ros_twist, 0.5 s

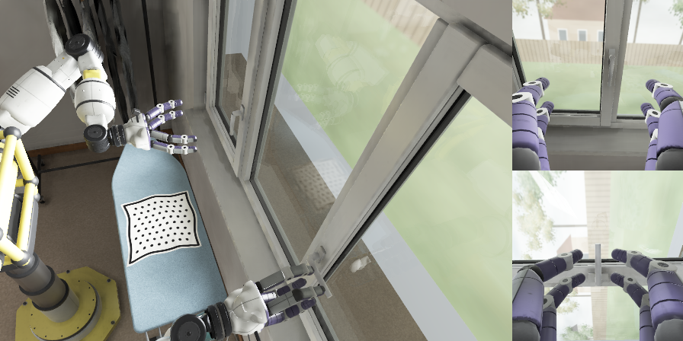R 972 -610 1389, 100 8 0, 0 0 -100, 59, tips 29 -43 234, 29 42 234, -29 42 234, -29 -42 234. L 764 180 1314, 100 8 0, 8 -100 2, 202, tips 29 117 234, 29 -117 235, -29 -117 235, -29 117 234. Camera 617 -853 2259, 30 59 -75, 94 -30 14

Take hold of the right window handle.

right_twist: {linear: {x: 0.069, y: 0.006, z: -0.001}, angular: {x: 0.00, y: 0.00, z: 0.00}}
right_gripper: {position: 0.060}
right_thumb: {thumb_x: 0.000, thumb_y: 0.000, thumb_z: 0.003}
right_index: {index_x: 0.000, index_y: 0.002, index_z: 0.002}
right_middle: {middle_x: 0.000, middle_y: 0.002, middle_z: 0.002}
right_ring: {ring_x: 0.000, ring_y: -0.002, ring_z: 0.002}
left_twist: {linear: {x: 0.000, y: 0.000, z: 0.000}, angular: {x: 0.00, y: 0.00, z: 0.00}}
left_gripper: {position: 0.202}
left_thumb: {thumb_x: 0.000, thumb_y: 0.000, thumb_z: 0.000}
left_index: {index_x: 0.000, index_y: 0.000, index_z: 0.000}
left_middle: {middle_x: 0.000, middle_y: 0.000, middle_z: 0.000}
left_ring: {ring_x: 0.000, ring_y: 0.000, ring_z: 0.000}
